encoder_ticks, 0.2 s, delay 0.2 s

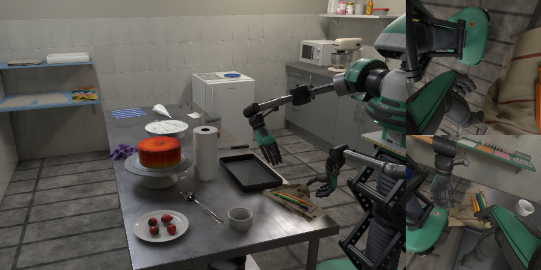R joints 61 47 -61 74 106 -88 -54, 458 -220 973, -36 -4 -93, 14 99 -9, 96, tips 15 -12 123, 21 106 124, 4 103 126, -13 104 122, -28 98 105. L joints 47 26 -84 106 51 -68 -140, 339 -80 850, 48 -62 -62, 62 -25 74, 50, tips 15 -14 124, 21 -79 125, 4 -79 125, -13 -80 121, -27 -82 109. Torso joints 355. Base. Camera 1228 1047 1594, -31 -89 -34, -94 33 -1
2737,2582,1351,2892,3250,1052,1439,96,15,-12,123,21,106,124,4,103,126,-13,104,122,-28,98,105,2582,2339,1095,3252,2630,1279,457,50,15,-14,124,21,-79,125,4,-79,125,-13,-80,121,-27,-82,109,355,0,0,2048

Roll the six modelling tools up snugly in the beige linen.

2737,2582,1351,2893,3250,1052,1439,81,15,3,125,21,96,126,4,95,126,-13,95,122,-28,94,107,2580,2348,1103,3263,2638,1280,465,43,15,-20,124,21,-77,125,4,-78,125,-13,-77,121,-27,-79,109,355,0,0,2048
